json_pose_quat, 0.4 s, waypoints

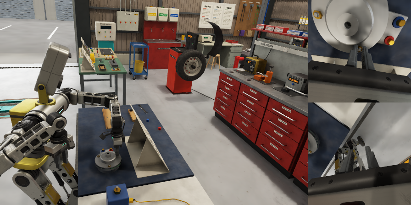R 263 -332 231, 0 0 -100, -35 -94 0, 29. L 437 -18 69, 0 0 -100, -31 95 0, 12. Base. Camera 657 -1073 886, -2 91 -41, 100 5 6
{"right": {"position": [0.263, -0.332, 0.231], "rotation": [0.000, 0.984, -0.175, 0.000], "gripper": 0.029}, "left": {"position": [0.437, -0.018, 0.069], "rotation": [0.001, 0.156, -0.988, -0.002], "gripper": 0.012}, "base": [0.000, 0.000, 0.000]}

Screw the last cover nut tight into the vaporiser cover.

{"left": {"position": [0.438, -0.018, 0.069], "gripper": 0.027}}
